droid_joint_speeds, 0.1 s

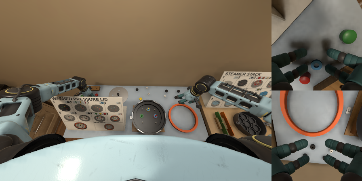R joints 30 77 -58 115 67 -71 -58, 368 -342 136, 0 0 -100, -12 99 0, 29, tips 19 -23 109, 19 22 109, -19 22 109, -19 -23 109. L joints 60 46 -104 56 88 -53 -119, 465 402 -1, -6 6 -100, 69 73 0, 33, tips 19 25 109, 19 -25 110, -19 -25 110, -19 25 110. Torso joints 906. Base. Head 0 60. Camera 120 0 729, 49 0 -87, 0 -100 0

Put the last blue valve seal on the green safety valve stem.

[0.00, -0.01, 0.00, -0.01, 0.00, -0.01, 0.00, 0.74, 0.000, 0.000, 0.000, 0.000, 0.000, 0.000, 0.000, 0.000, 0.000, 0.000, 0.000, 0.000, 0.00, -0.01, 0.01, -0.02, 0.01, 0.00, -0.01, 0.70, 0.000, 0.000, 0.000, 0.000, 0.000, 0.000, 0.000, 0.000, 0.000, 0.000, 0.000, 0.000, 0.000, 0.000, 0.000, 0.00, 0.00, 0.00]
